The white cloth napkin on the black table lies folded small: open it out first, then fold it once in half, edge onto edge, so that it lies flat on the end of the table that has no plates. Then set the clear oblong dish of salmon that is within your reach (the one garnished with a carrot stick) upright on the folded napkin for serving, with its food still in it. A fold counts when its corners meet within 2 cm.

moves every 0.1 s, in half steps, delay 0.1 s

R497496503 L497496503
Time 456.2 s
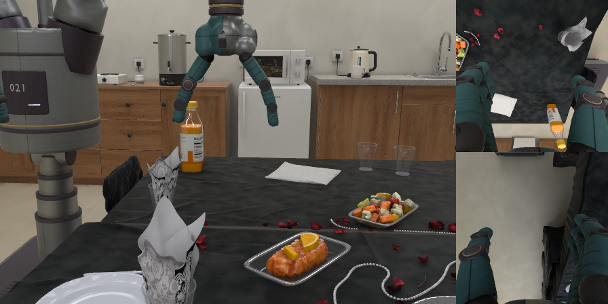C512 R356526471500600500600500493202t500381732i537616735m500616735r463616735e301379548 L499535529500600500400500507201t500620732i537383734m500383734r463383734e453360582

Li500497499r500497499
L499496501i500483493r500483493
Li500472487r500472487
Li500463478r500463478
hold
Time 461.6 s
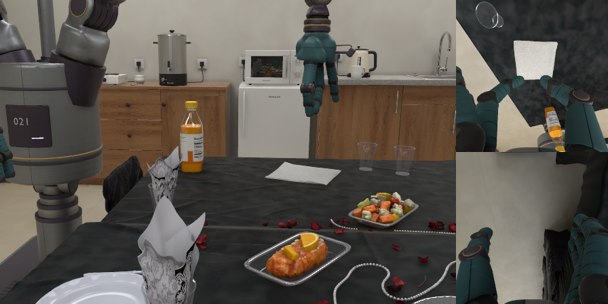C512 R356557471500600500600500493202t500381732i537616735m500616735r463616735e301409548 L569542615499600498458498409040t500536732i537336707m500468734r463336707e477392615

R499540501e506550497 L499540501e506550497
R499538501e506548497 L499536501e506548497
R497536503e504546498 L499534501e503548497
R499536501e504548498 L499536501e503550497
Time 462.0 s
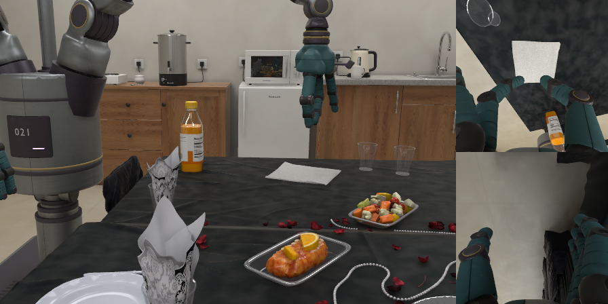C512 R356566471500600500600500493202t500381732i537616735m500616735r463616735e301418548 L569551615499600498458498409040t500536732i537336707m500468735r463336707e477401615

R499536501e504550498 L497538503e503550497
R499530501e503546500 L499532501e501546499
R499520501e503534500 L499518501e501536499
L497504503e503522497
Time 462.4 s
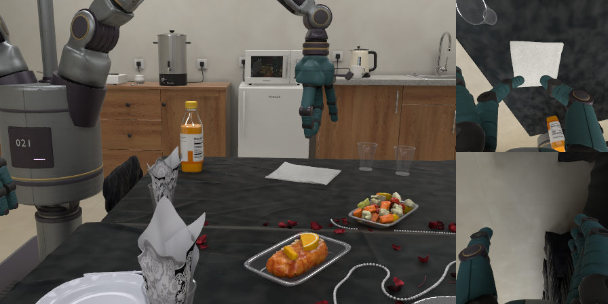C512 R356574471500600500600500493202t500381732i537616735m500616735r463616735e301428548 L569560615499600498458498409040t500536732i537336707m500468734r463336707e476411616

Le504510496
hold
L499500501
R497500503
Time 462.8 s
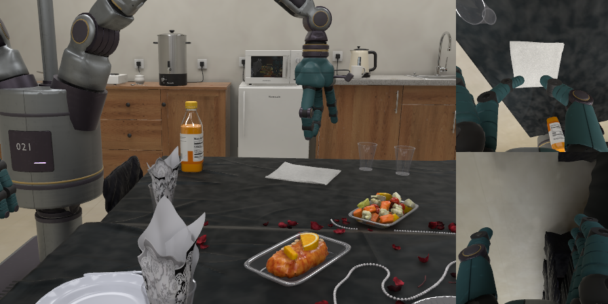C512 R356575471500600500600500493202t500381732i537616735m500616735r463616735e301428548 L569560615499600498458498409040t500536732i537336707m500468734r463336707e476412615

L499500501
L499518507
L502546515
L504566520
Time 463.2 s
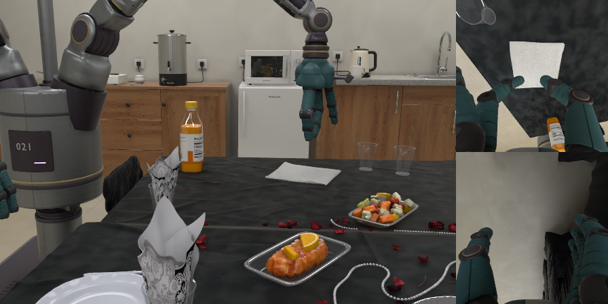C512 R356575471500600500600500493202t500381732i537616735m500616735r463616735e301428548 L569564616499600499458498409040t500536732i537336707m500468734r463336707e478415615

L507568520
L505564518
L504562520
L501542514
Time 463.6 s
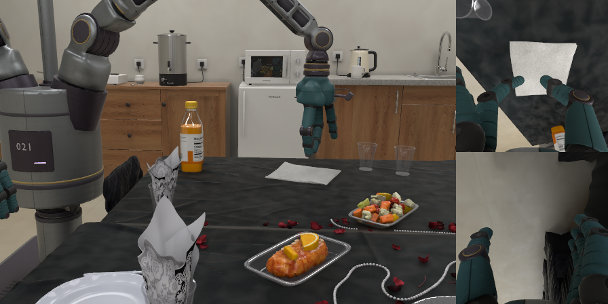C512 R356575471500600500600500493202t500381732i537616735m500616735r463616735e301428548 L570577619498600498458498410040t500536732i537336707m500468734r463336707e483422615

hold
hold
hold
hold
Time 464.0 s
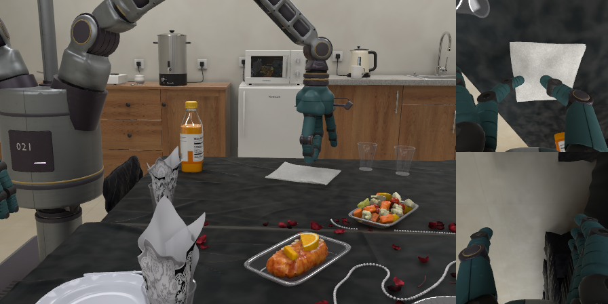C512 R356575471500600500600500493202t500381732i537616735m500616735r463616735e300428548 L571583620499600498458498409040t500536732i537336707m500467734r463336707e485425616

hold
hold
L497494503
hold
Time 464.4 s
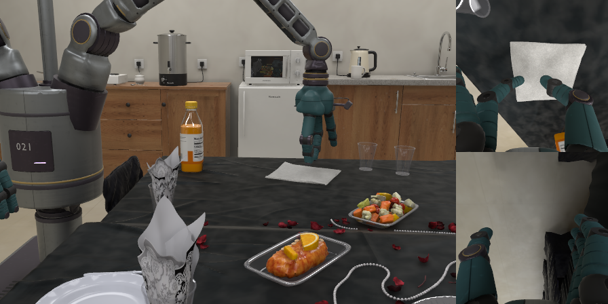C512 R356575471500600500600500493202t500381732i537616735m500616735r463616735e301428548 L571583621499600498458498409040t500536732i537336707m500467734r463336707e485425615

hold
hold
L499514501
L499530501
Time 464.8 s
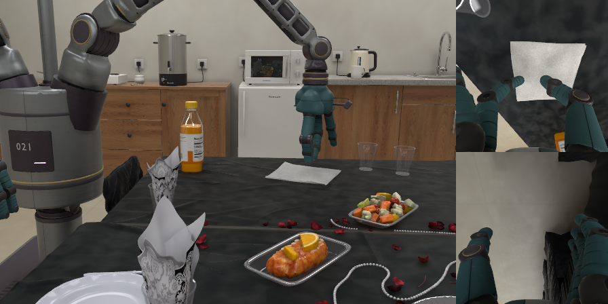C512 R356575471500600500600500493202t500381732i537616735m500616735r463616735e301428548 L571583621499600498458498409040t500536732i537336707m500467734r463336707e485425615

L497530503
L500514503
L497504503
L497506503
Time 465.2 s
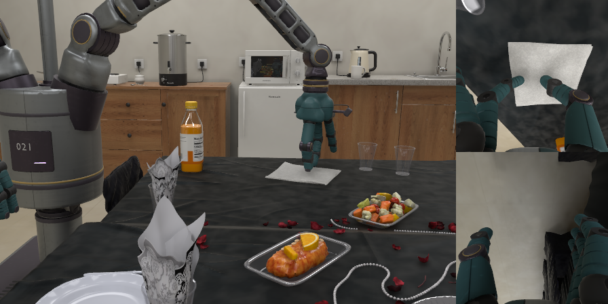C512 R356575471500600500600500493202t500381732i537616735m500616735r463616735e301428548 L571588621499600498458498409040t500536732i537336707m500467734r463336707e486428615

hold
L499500501
hold
hold
hold
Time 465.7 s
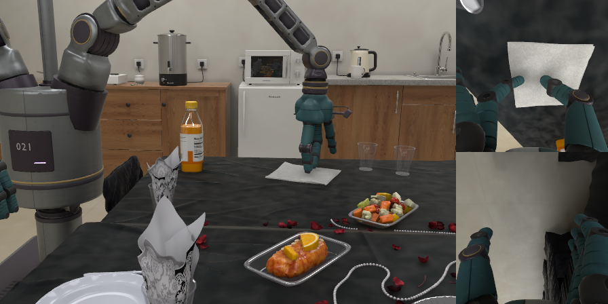C512 R356575471500600500600500493202t500381732i537616735m500616735r463616735e300428548 L571590621499600498458498409040t500536732i537336707m500467734r463336707e487429615

hold
L499494501
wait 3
L497498503
L497500503
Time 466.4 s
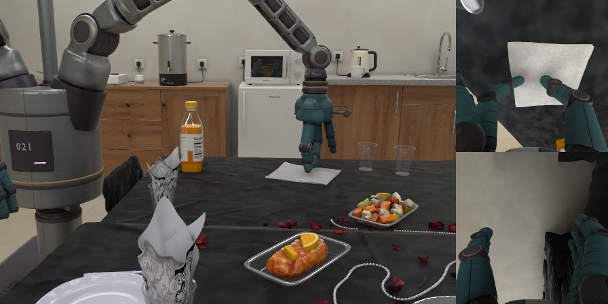C512 R356575471500600500600500493202t500381732i537616735m500616735r463616735e301428548 L571589621499600498458498409040t500536732i537336707m500467734r463336707e487429615

L499502501
L499502501
hold
hold
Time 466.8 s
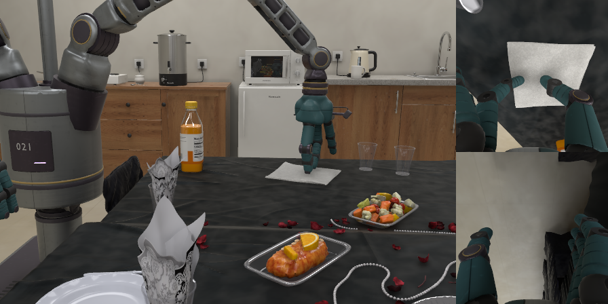C512 R356575471500600500600500493202t500381732i537616735m500616735r463616735e301428548 L571590621499600498458498409039t500536732i537336707m500468734r463336707e487429615

hold
L497498500
L497500500m500499501
L499502501
L499504501
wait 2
L499498501
L499494501t500496500m500502501
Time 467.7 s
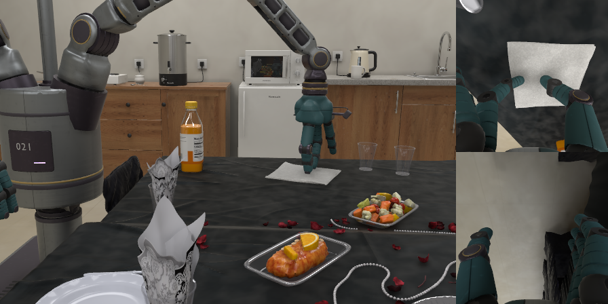C512 R356575471500600500600500493202t500381732i537616735m500616735r463616735e301428548 L571590621499600499458498409039t500536732i537336707m500468734r463336707e487429615

Lt500494500m500505500
Lm500506500
Lt500494500m500506500
Lt500495500m500505500
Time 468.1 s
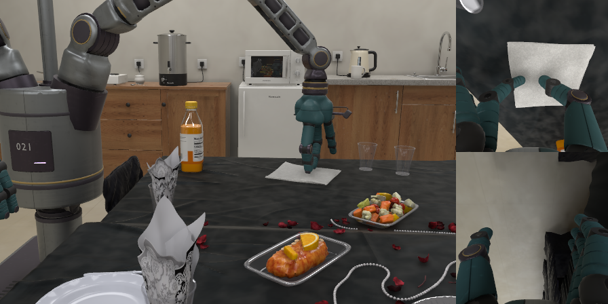C512 R356575471500600500600500493202t500381732i537616735m500616735r463616735e301428548 L571590621499600499458498409031t500531732i537336707m500471735r463336707e487429615

Lt500495500m500506500
Lt500495500m500506500
Lt500495500m500506500
Lt500495500m500506500
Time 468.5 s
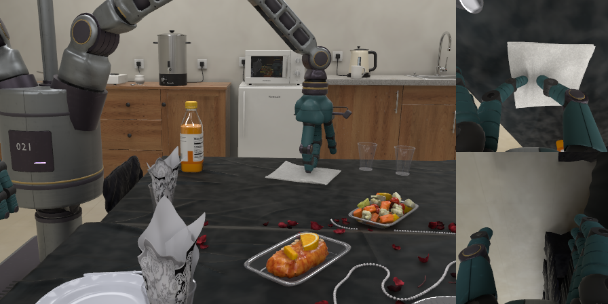C512 R356575471500600500600500493202t500381732i537616735m500616735r463616735e301428548 L571590621499600498458498409019t500526732i537336707m500478735r463336707e487429615

Lt500495500m500506500
Lt500495500m500506500
Lt500495500m500506500
Lt500495500m500506500
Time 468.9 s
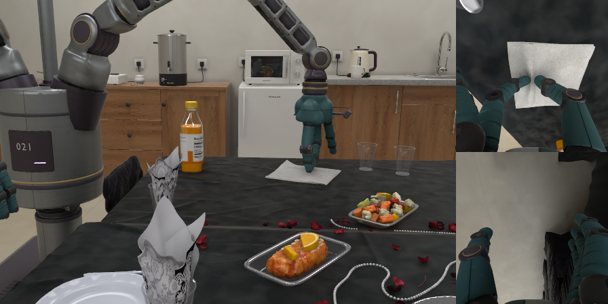C512 R356575471500600500600500493202t500381732i537616735m500616735r463616735e301428548 L571590621499600498458498409007t500520732i537336707m500485735r463336707e487429615

Lt500495500m500506500
Lt500494500m500506500
Lt500494499m500506499
Lt500493497i500501501m500510495r500501501
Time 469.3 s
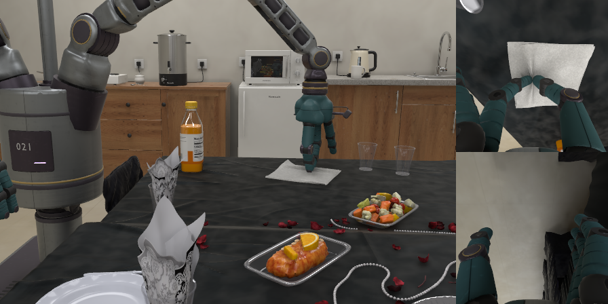C512 R356575471500600500600500493202t500381732i537616735m500616735r463616735e301428548 L571590621499600498458498409000t500516733i537336707m500489736r463336707e487429615

Lt500482492i500505504m500527487r500505504
Lt500472486i500510508m500541477r500510508
Lt500469484i500510508m500546473r500510508
Li500510508r500510508
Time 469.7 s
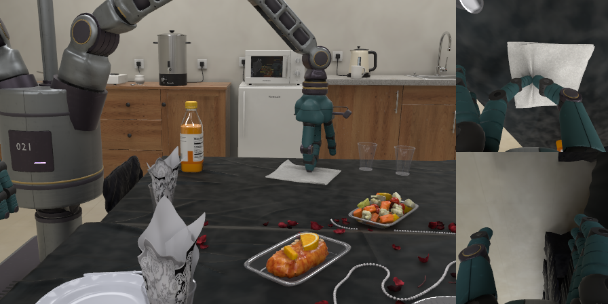C512 R356575471500600500600500493202t500381732i537616735m500616735r463616735e301428548 L571590621499600498458498409000t500515733i537343712m500490736r463343713e487429615

Li500510507r500510507
Li500511507r500511507
Li500511507r500511507
Li500511507r500511507
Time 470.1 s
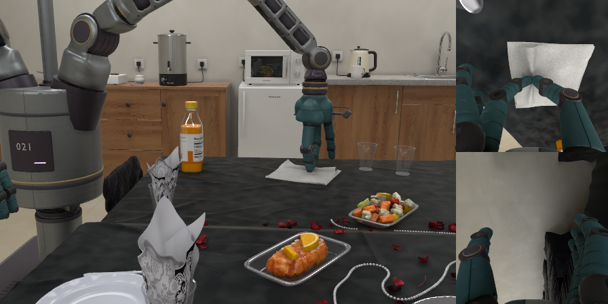C512 R356575471500600500600500493202t500381732i537616735m500616735r463616735e301428548 L571590621499600498458498409000t500514732i537357722m500490735r463357722e487429615

Li500511506r500511506
Li500511506r500511506
Li500509505r500509504
Li500508504r500508504
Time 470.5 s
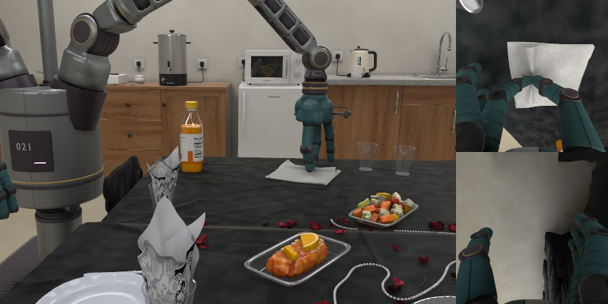C512 R356575471500600500600500493202t500381732i537616735m500616735r463616735e301428548 L571590621499600498458498409000t500514732i537369729m500490735r463369729e487429615

hold
hold
Li500502500
Lr500501500
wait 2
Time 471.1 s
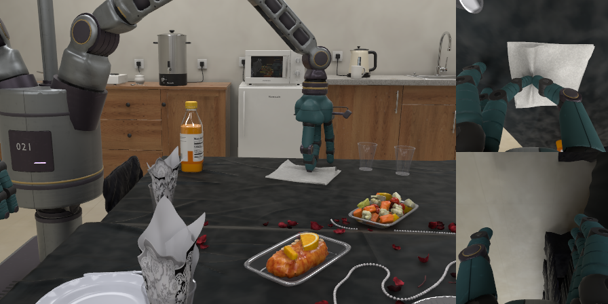C512 R356575471500600500600500493202t500381732i537616735m500616735r463616735e301428548 L571590621499600498458498409000t500514732i537376732m500490735r463376732e487429615

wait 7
L489472485
L485454472
L488458475
L494482492
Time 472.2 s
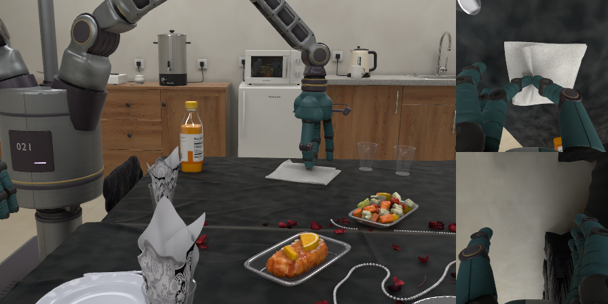C512 R356575471500600500600500493202t500381732i537616735m500616735r463616735e301428548 L569586618500600498458498409000t500514732i537376732m500490735r463376732e485425614

hold
R500496503 L500498503
hold
hold
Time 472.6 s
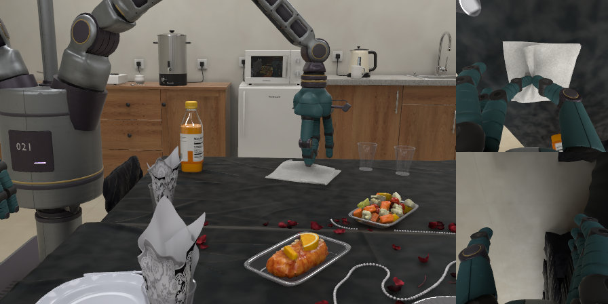C512 R356575471500600500600500493202t500381732i537616735m500616735r463616735e301428548 L569584617499600498458498409000t500514732i537376732m500490735r463376732e484424613

hold
L499500501
L499510501
L497520503
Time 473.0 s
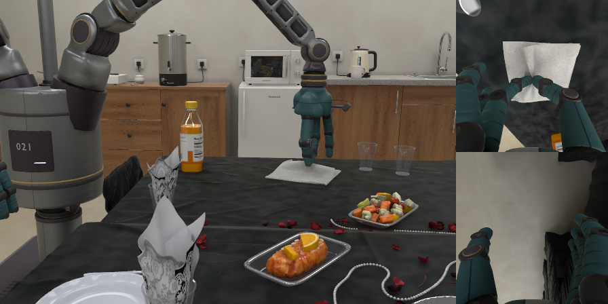C512 R356575471500600500600500493202t500381732i537616735m500616735r463616735e301428548 L569584617499600498458498409000t500514732i537376732m500490735r463376732e484425613

L497524503
L499522501
L499512501
hold
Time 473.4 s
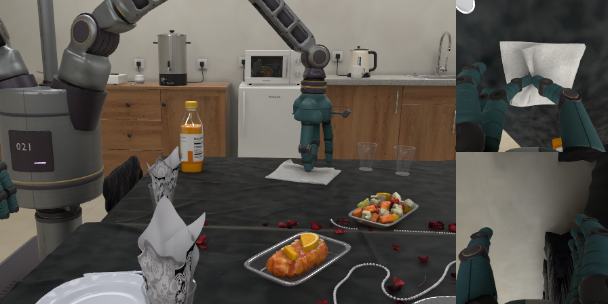C512 R356575471500600500600500493202t500381732i537616735m500616735r463616735e301428548 L569589617499600498458498409000t500514732i537376732m500490735r463376732e486428613

hold
hold
Lt500472486i500499500m500544474r500499500
L499496501t500484491i500489495m500528483r500489495
Lt500508498i500478488m500497495r500478488
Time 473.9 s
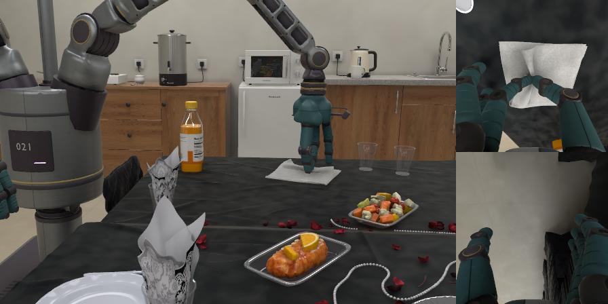C512 R356575471500600500600500493202t500381732i537616735m500616735r463616735e301428548 L569590617499600498458498409000t500514732i537375732m500490735r463375732e486428613

Lt500524500i500470482m500475499r500471483
Lt500527501m500471500r500474483
L499494501i500483487r500481485
Lt500510500i500489491m500490501
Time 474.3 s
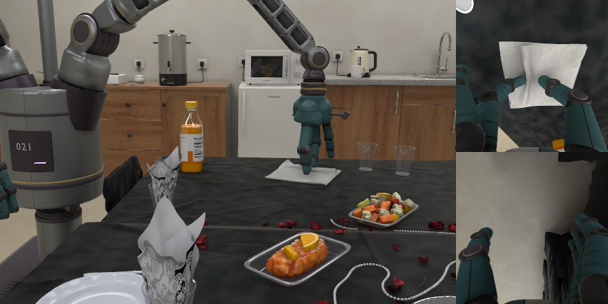C512 R356575471500600500600500493202t500381732i537616735m500616735r463616735e301428548 L569590617499600498458498409039t500535732i537345714m500467734r463343713e486428613

Lt500503500r500494494
Lr500494494
L499494501t500499500m500501500
hold
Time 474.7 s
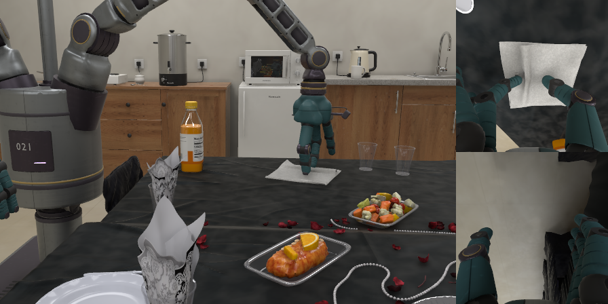C512 R356575471500600500600500493202t500381732i537616735m500616735r463616735e301428548 L569590617499600498458498409050t500541732i537336707m500462735r463341711e486428613

L499492501
hold
L497494503
hold
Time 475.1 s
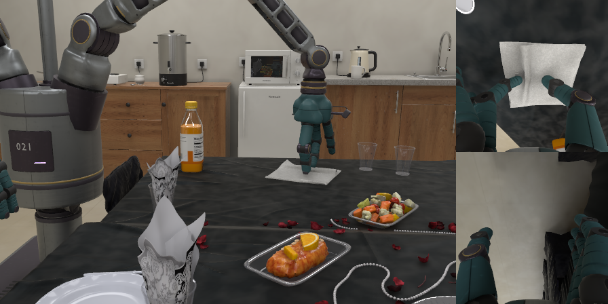C512 R356575471500600500600500493202t500381732i537616735m500616735r463616735e301428548 L569589617499600498458498409049t500540732i537336707m500462734r463341711e485427613

L499494501
hold
L500494503
L500496506
L502496510
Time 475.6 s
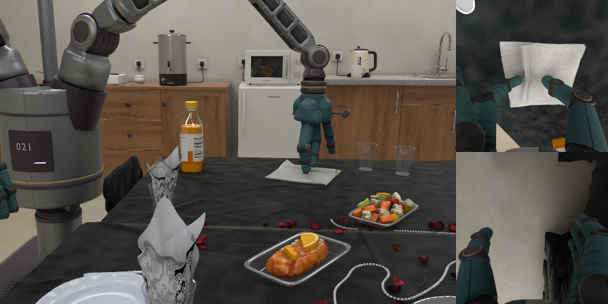C512 R356575471500600500600500493202t500381732i537616735m500616735r463616735e301428548 L569589617499600498458498409049t500540732i537336707m500462734r463341711e485427613

L503496511
L503494511
L502496510
L502496510
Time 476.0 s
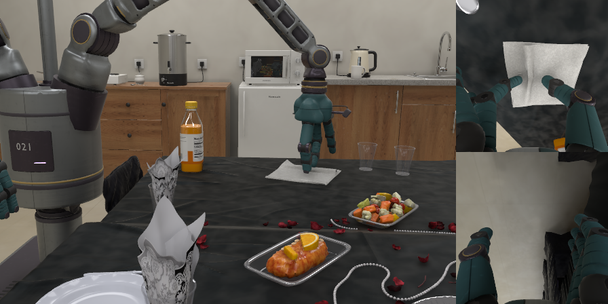C512 R356575471500600500600500493202t500381732i537616735m500616735r463616735e301428548 L570589619499600498458498409049t500540732i537336707m500462734r463341711e486428614

L502496510
L502494510
L500496508
hold
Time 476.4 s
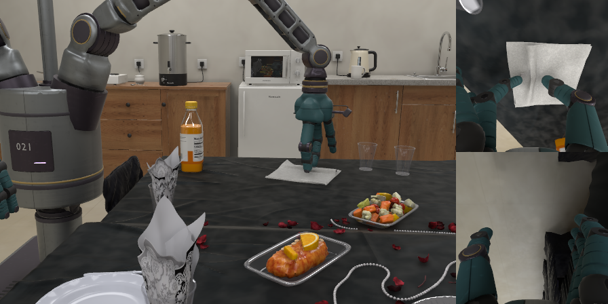C512 R356575471500600500600500493202t500381732i537616735m500616735r463616735e301428548 L570589620499600498458498409049t500540732i537336707m500462734r463341711e486428615

hold
hold
L499500504
L500506506
hold
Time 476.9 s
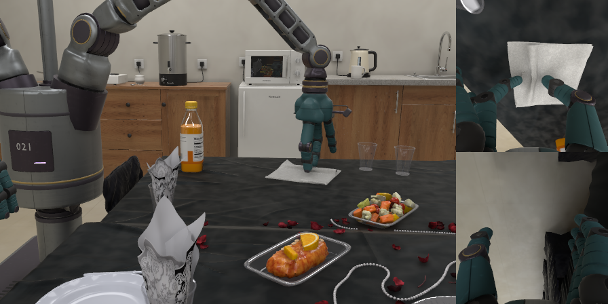C512 R356575471500600500600500493202t500381732i537616735m500616735r463616735e301428548 L571589621499600498458498409049t500540732i537336707m500462734r463341711e487428615

Lt500497500m500503500r500495495
L497496500t500495500m500504500
L496496499t500495500m500504500
L497496497t500495500m500505500
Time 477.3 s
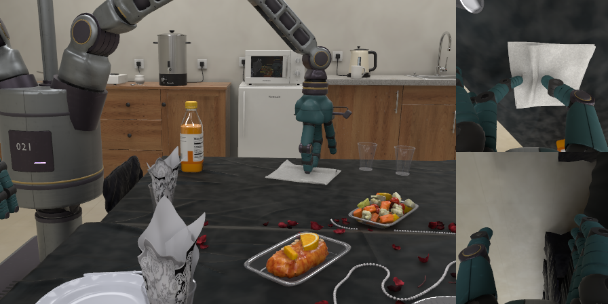C512 R356575471500600500600500493202t500381732i537616735m500616735r463616735e301428548 L571590621499600498458498409043t500537732i537336707m500465734r463342712e487429615

L497496497t500495500m500504500
L497496497t500495500m500504500
L496496499t500495500m500504500
L497496497t500495500m500504500
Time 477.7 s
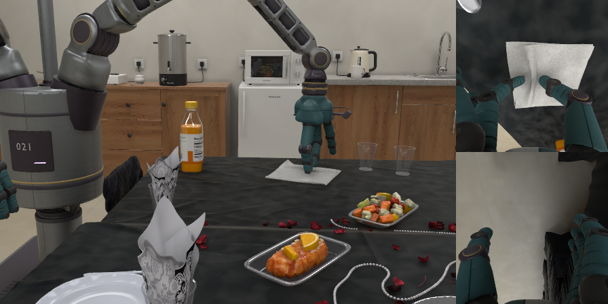C512 R356575471500600500600500493202t500381732i537616735m500616735r463616735e301428548 L570590620499600498458498409034t500532732i537336707m500470734r463342712e487429615

L497496497t500495500m500504500
L497496497t500495500m500504500
L496496499t500495500m500504500
L497496497t500495500m500504500
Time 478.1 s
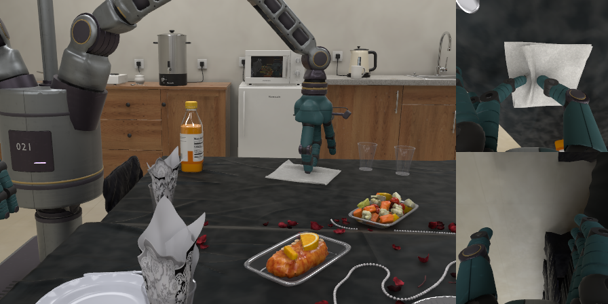C512 R356575471500600500600500493202t500381732i537616735m500616735r463616735e301428548 L570590619499600498458498409024t500527732i537336707m500474734r463342712e487429614

L497496497t500495500m500505500
L497496497t500495500
L496496496t500495500m500505500
Lt500495500m500505500
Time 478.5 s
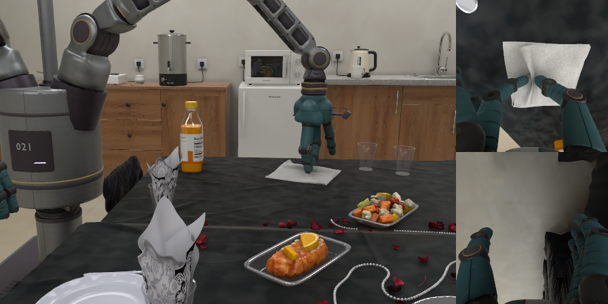C512 R356575471500600500600500493202t500381732i537616735m500616735r463616735e301428548 L569590618499600498458498409012t500520732i537336707m500480734r463342712e486428614

L497496497t500495500m500505500
L497496497t500495500m500505500
Lt500495500m500505500
L497496500t500495500m500505500
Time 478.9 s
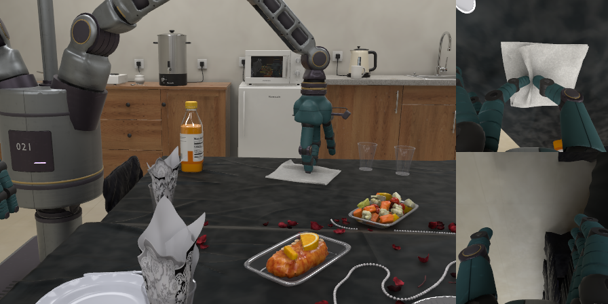C512 R356575471500600500600500493202t500381732i537616735m500616735r463616735e301428548 L569590617499600498458498409001t500515732i537336707m500485735r463342712e486428613

Lt500495500m500505500
Lt500494500m500506500
Lt500494497i500501501m500510496r500494495
Lt500482492i500508507m500527487r500498498
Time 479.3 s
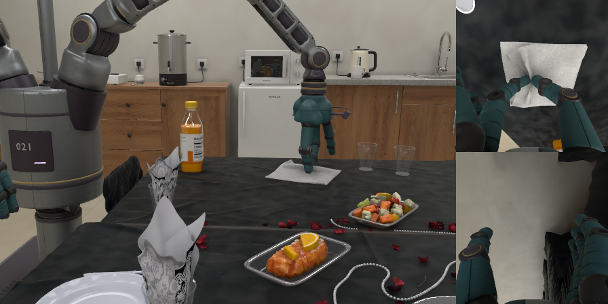C512 R356575471500600500600500493202t500381732i537616735m500616735r463616735e301428548 L569590617499600498458498409000t500513733i537336707m500486736r463342712e486428613

Lt500472485i500510508m500542477r500504503
Lt500468484i500510508m500546474r500510508
Li500510508r500509507
Lt500469484i500510507r500506504
